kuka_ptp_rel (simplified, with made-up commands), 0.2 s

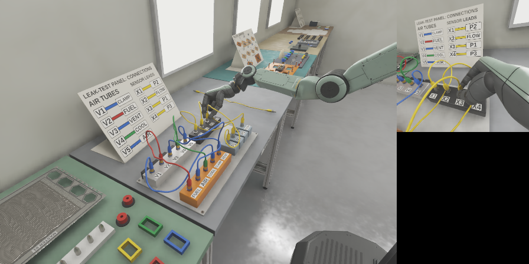R joints 12 40 50 49 -64 -8, 811 47 929, -4 70 -71, 100 2 -4, 0, tips 19 43 148, 22 68 150, 8 54 76, -14 52 68. Torso joints 692. Base. Camera 374 808 1410, 45 -70 -55, -85 -53 -2

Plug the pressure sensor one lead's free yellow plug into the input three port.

PTP_REL {A1 -0.04, A2 -0.06, A3 -0.12, A4 0.06, A5 0.16, A6 -0.13}
GRIP(0.5)
